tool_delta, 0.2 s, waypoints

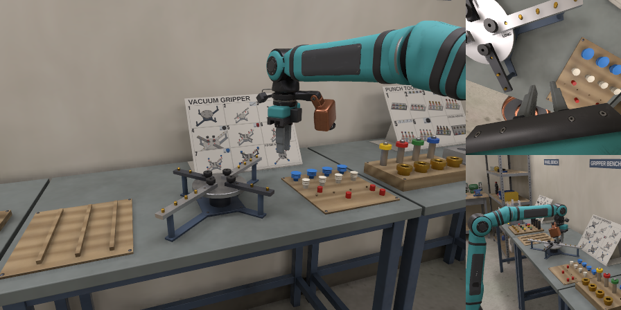R 136 254 857, -1 100 0, 56 1 83, 26. Camera 412, -1 30 95, 100 2 0

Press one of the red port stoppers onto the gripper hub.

R453558517499499504500
